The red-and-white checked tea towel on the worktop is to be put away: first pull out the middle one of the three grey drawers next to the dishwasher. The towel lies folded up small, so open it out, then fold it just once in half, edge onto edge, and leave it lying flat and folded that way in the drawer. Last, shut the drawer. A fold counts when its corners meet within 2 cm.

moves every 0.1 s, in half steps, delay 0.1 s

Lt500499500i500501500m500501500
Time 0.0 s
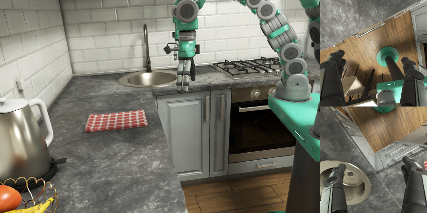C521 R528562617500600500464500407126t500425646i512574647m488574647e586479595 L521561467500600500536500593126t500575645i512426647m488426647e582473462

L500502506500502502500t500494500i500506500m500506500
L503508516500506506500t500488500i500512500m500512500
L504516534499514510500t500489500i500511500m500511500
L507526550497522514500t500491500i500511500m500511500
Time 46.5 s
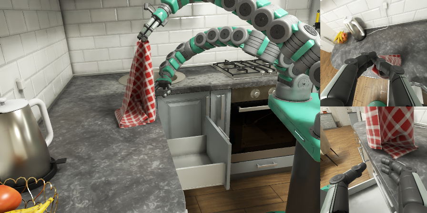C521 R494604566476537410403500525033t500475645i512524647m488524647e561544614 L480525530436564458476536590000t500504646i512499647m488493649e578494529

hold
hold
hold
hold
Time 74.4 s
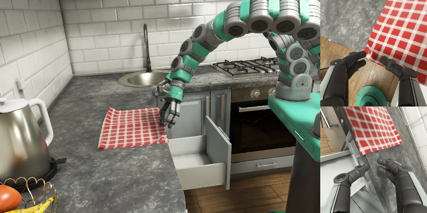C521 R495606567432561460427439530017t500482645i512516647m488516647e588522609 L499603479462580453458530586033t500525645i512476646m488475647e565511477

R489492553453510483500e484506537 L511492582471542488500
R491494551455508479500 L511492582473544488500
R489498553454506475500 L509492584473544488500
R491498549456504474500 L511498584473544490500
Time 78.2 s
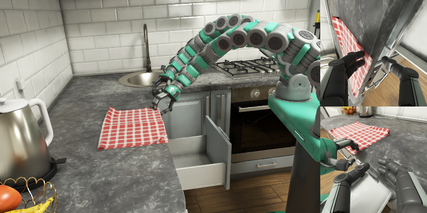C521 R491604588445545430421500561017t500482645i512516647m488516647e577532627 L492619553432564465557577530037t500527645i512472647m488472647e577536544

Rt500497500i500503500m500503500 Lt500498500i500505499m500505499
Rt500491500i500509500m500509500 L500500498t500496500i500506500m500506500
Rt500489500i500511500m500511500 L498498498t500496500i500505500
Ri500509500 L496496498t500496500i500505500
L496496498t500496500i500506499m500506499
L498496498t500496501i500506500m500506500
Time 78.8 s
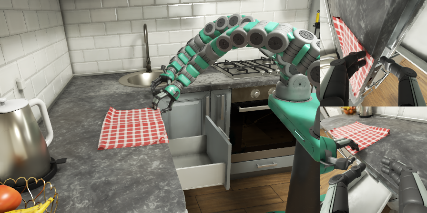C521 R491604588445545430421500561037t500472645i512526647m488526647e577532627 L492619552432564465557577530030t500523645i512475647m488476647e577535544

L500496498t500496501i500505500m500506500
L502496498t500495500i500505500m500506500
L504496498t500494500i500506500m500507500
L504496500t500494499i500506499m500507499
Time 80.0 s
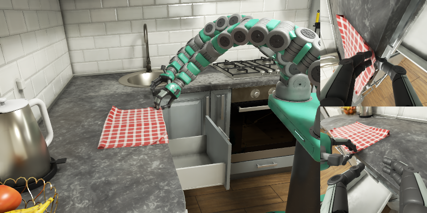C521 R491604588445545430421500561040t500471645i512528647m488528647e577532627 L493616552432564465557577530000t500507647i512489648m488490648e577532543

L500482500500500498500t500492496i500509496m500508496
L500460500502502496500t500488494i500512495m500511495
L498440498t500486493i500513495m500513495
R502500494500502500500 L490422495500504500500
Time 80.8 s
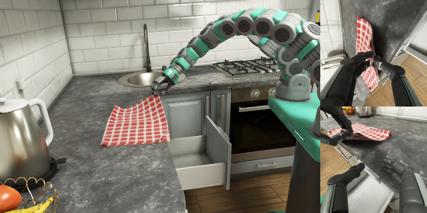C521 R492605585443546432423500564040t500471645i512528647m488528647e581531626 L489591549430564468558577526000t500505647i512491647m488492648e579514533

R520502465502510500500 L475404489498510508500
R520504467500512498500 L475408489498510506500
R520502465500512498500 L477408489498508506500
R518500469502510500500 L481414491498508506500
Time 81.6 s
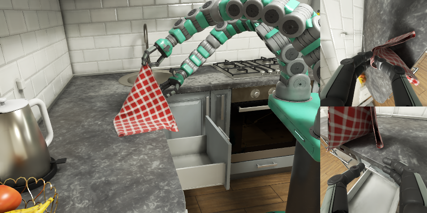C521 R500605573434547441433500575040t500471645i512528647m488528647e592531624 L481556545423558475556581518000t500505647i512492647m488493648e581499523

R500500498500500500500
R500500500 L500500500500500502500
hold
hold
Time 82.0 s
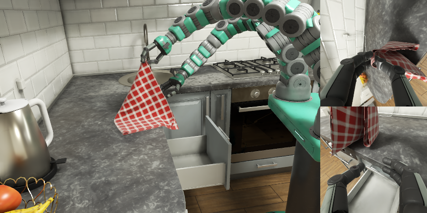C521 R501605571434547442434500575040t500471645i512528647m488528647e593531624 L480554545422557476555582517000t500505647i512492647m488493648e582498522

hold
hold
hold
hold
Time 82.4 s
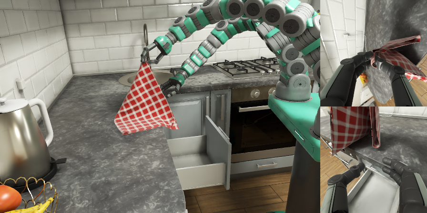C521 R501605571434547442434500575040t500471645i512528647m488528647e593531624 L480554545422557476555582517000t500505647i512492647m488493648e582498522

hold
hold
hold
hold
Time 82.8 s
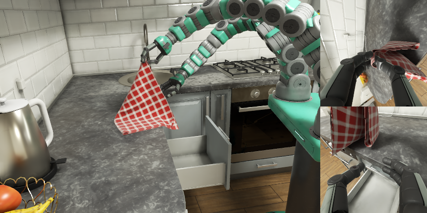C521 R501605571434547442434500575040t500471645i512528647m488528647e593531624 L480554545422557476555582517000t500505647i512492647m488493648e582498522

hold
hold
hold
hold
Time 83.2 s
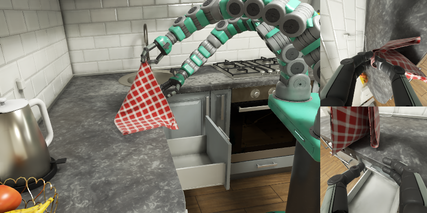C521 R501605571434547442434500575040t500471645i512528647m488528647e593531624 L480554545422557476555582517000t500505647i512492647m488493648e582498522

hold
hold
hold
hold
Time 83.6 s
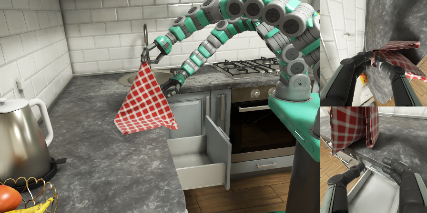C521 R501605571434547442434500575040t500471645i512528647m488528647e593531624 L480554545422557476555582517000t500505647i512492647m488493648e582498522

hold
hold
hold
R494500494500502500500
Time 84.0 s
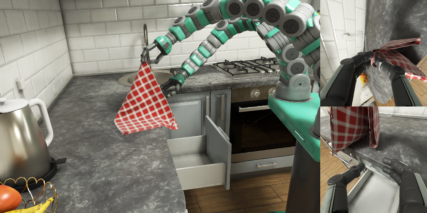C521 R501605571434547442434500575040t500471645i512528647m488528647e593531624 L480554545422557476555582517000t500505647i512492647m488493648e582498522

R485502485500504500500
R472504472500506500500
R462504462500508500500e472510466
R455504455500510500500e463506456
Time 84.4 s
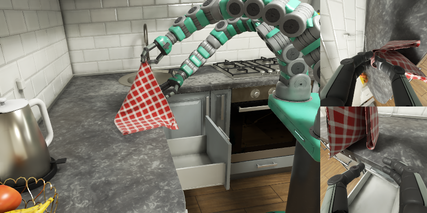C521 R497606568433547443436500577040t500471645i512528647m488528647e591532621 L480554545422557476555582517000t500505647i512492647m488493648e582498522

R455506453500510500500e461504452
R457506456500508500500e463506454
R460506464500508502500e468506460
R462504470e470506464
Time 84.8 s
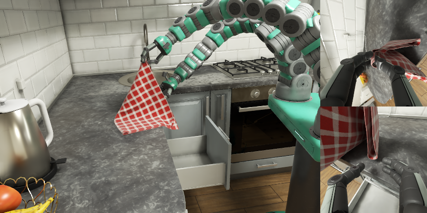C521 R488607559429547447440501580040t500471645i512528647m488528647e582533611 L480554545422557476555582517000t500505647i512492647m488493648e582498522

R467506476e472506468
R469506482e474508471
R471506484e477508475
R479506487e483506479
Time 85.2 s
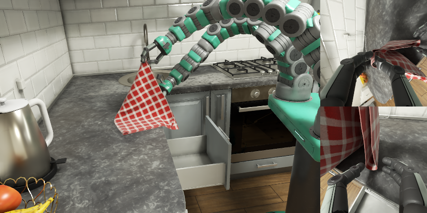C521 R479608553428547449442500581040t500471645i512528647m488528647e574534602 L480554545422557476555582517000t500505647i512492647m488493648e582498522

R487504491e489504487
R494500496e498502494
R498500498e500502498
Re502500500
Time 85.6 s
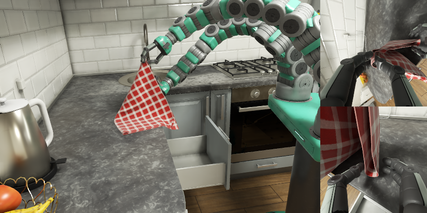C521 R477609551428547449442500582040t500471645i512528647m488528647e572534601 L480554545422557476555582517000t500505647i512492647m488493648e582498522

hold
hold
Rt500502500i500497500m500497500
Rt500504500i500495500m500495500
Rt500504500i500495500m500495500
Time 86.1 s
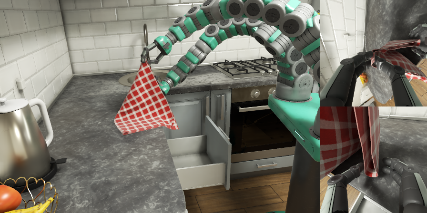C521 R477609551428547449442500582039t500471645i512528647m488527647e573534601 L480554545422557476555582517000t500505647i512492647m488493648e582498522

Rt500504500i500495500m500495500
Rt500504500i500495500m500495500
Rt500504500i500495500m500495500
Rt500504500i500495500m500495500
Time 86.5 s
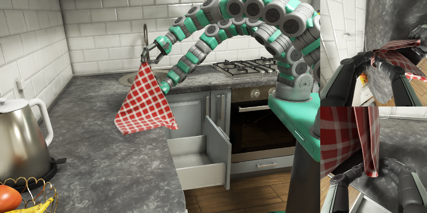C521 R477609551428547449442500582028t500476645i512521647m488521647e573534601 L480554545422557476555582517000t500505647i512492647m488493648e582498522

Rt500504500i500495500m500495500
Rt500504500i500495500m500495500
Rt500504500i500495500m500495500
Rt500504500i500495500m500495500
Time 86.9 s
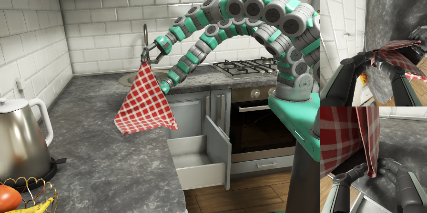C521 R477609551428547449442500582017t500481645i512516647m488515647e573534601 L480554545422557476555582517000t500505647i512492647m488493648e582498522

Rt500504500i500494500m500495500
Rt500504500i500494500m500495500
Rt500504501i500494500m500495500
Rt500504501i500494500m500495500
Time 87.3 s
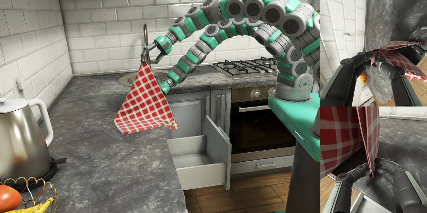C521 R477609551428547449442500582005t500487645i512508647m488509647e573534601 L480554545422557476555582517000t500505647i512492647m488493648e582498522

Rt500505500i500494500m500495500
Rt500506500i500494500m500494500
Rt500507499i500495499m500494499
Rt500504498i500496498m500497498
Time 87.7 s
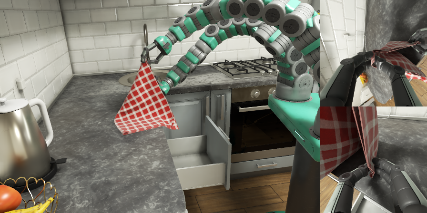C521 R477609551428547449442500582000t500489647i512504648m488505648e573534601 L480554545422557476555582517000t500505647i512492647m488493648e582498522

Rt500509496i500492497m500493497
Rt500513494i500489495m500489495
Rt500515493i500487494m500488495
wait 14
R500496502502500498500 L500498498500502500500
R505484514504498496500 L506494494500510498500
R512470527506498496500 L513490489500520496500
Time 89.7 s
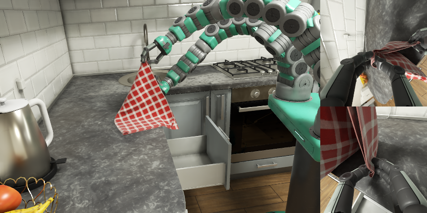C521 R477608551428548449442500581000t500490647i512503648m488504647e572533600 L480554545421557477555582516000t500505647i512492647m488493648e582498522

R519452543510498493500e517436513 L523484483500532494500
R523436557511496489500e521416509 L529480474500542492500
R524428565513494489500 L535476474501548490500
R526426565517494489500 L535476476501546490500
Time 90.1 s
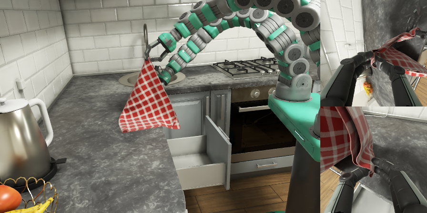C521 R482595564433556452440496580000t500490647i512503648m488504647e576515602 L486549541421561500561579499000t500505646i512492647m488493648e584487499

R526426561522490493500 L533480480501536490500
R525426553528484496500 L531484486502524492500
R525424549534478500500 L529494488499510490500
R525420545538474504500 L527492490499500490500
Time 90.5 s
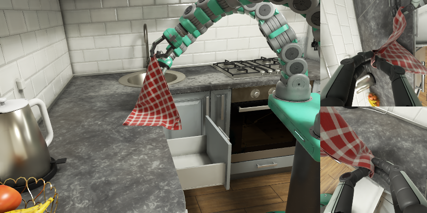C521 R487579575439568458431482571000t500490647i512503648m488504647e581496597 L493546538426566514565575488000t500505646i512492647m488493648e586484483

R523420543540472506500 L528494494500494492500
R522424539540472504500 L526496499498492492500
R520426539540470504500 L524496499497490490500
R520430533540468502500 L524494503499488488500
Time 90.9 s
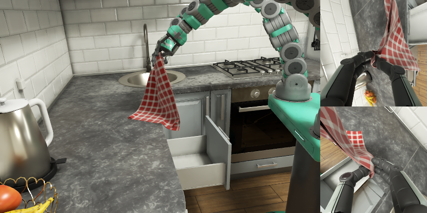C521 R492564584444576467421464550000t500490647i512503648m488504647e586487592 L498545537429570511569572490000t500505646i512492647m488493648e588482482

R522436529538468498500 L522492505501484488500
R519436525536466496500 L520492507503482486500
R521444523534466494500 L521494511505482484500
R523456523532468492500 L527504510503482484500
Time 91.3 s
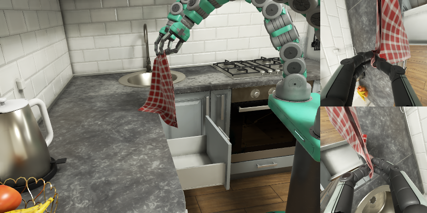C521 R497551590452584476412455517000t500490646i512503648m488504647e589478587 L503544538436577505577564500000t500505646i512492647m488493648e589481487

R537492524527474486500 L539524514503480482500
R552528525523482481500 L553552519503480476500
R566568526517490477500 L568580524502480474500
R576594526514496473500 L578600526502480472500
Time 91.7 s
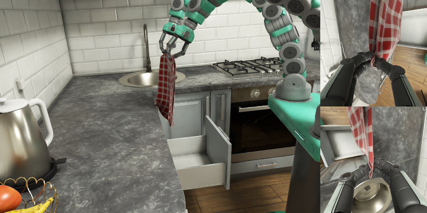C521 R506552596464592486407463494000t500490646i512503648m488504647e589476584 L513552542448585499585552513000t500505646i512491647m488493648e589482493

R578608526512498471500 L578608526502482472500
R573610522510500473500 L571608522502486474500e485536525
R561608517507500478500 L561608517503492478500
R553606511507500482500e475542487 L551606509503494480500
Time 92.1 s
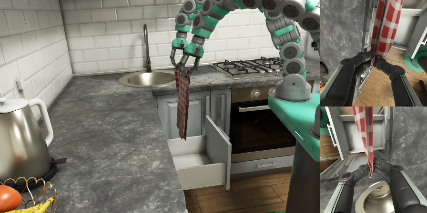C521 R524578601484599495402483490000t500490646i512503648m488504647e587482581 L531577547467594496591533525000t500505646i512491647m488493648e587491500

R547604507505500484500e473546488 L546606505501498482500
R542600506505500486500 L542602504501500486500
R540598504505500486500 L538600504503500486500
R538590504503500488500 L536592504503500488500
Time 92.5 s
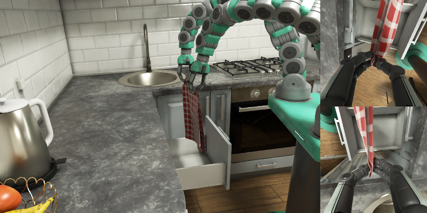C521 R532598602494600498401494490000t500490646i512503648m488504647e583490580 L539597548476597496594524526000t500505646i512491647m488493648e583499501

R526566504504500492500 L528570502501500490500
R518544503502500494500 L518546501
R510522501 L506522502502502496500
R504508500 L500508500
